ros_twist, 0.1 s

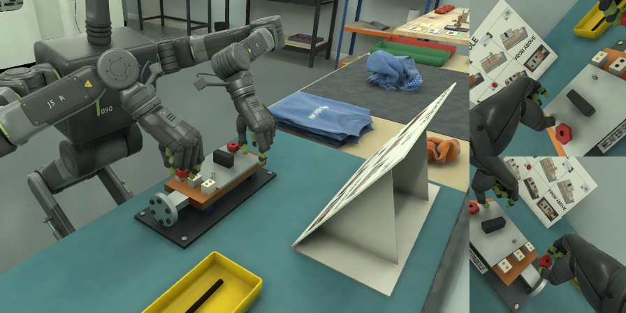R 520 -137 980, 0 0 -100, 92 39 0, 12, tips 16 28 124, 16 65 125, 6 45 63, -10 43 56, -22 42 51. L 531 73 934, 0 0 -100, -98 18 0, 25, tips 14 -22 123, 15 -80 125, 6 -44 75, -10 -40 66, -21 -39 59. Base. Camera 991 -547 1375, -55 67 -50, 76 65 2

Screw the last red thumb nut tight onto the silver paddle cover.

right_twist: {linear: {x: -0.004, y: 0.004, z: 0.003}, angular: {x: 0.00, y: 0.00, z: 0.00}}
right_gripper: {position: 0.000}
right_thumb: {thumb_x: 0.000, thumb_y: 0.000, thumb_z: 0.000}
right_index: {index_x: 0.000, index_y: 0.000, index_z: 0.000}
right_middle: {middle_x: 0.000, middle_y: 0.000, middle_z: 0.000}
right_ring: {ring_x: 0.000, ring_y: 0.000, ring_z: 0.000}
right_little: {little_x: 0.000, little_y: 0.000, little_z: 0.000}
left_twist: {linear: {x: -0.144, y: 0.069, z: 0.004}, angular: {x: 0.00, y: 0.00, z: 0.00}}
left_gripper: {position: 0.030}
left_thumb: {thumb_x: -0.007, thumb_y: 0.035, thumb_z: -0.002}
left_index: {index_x: 0.000, index_y: 0.000, index_z: 0.000}
left_middle: {middle_x: 0.000, middle_y: 0.000, middle_z: 0.000}
left_ring: {ring_x: 0.000, ring_y: 0.000, ring_z: 0.000}
left_little: {little_x: 0.000, little_y: 0.000, little_z: 0.000}
cmd_vel: {linear: {x: 0.000, y: 0.000}, angular: {z: 0.00}}
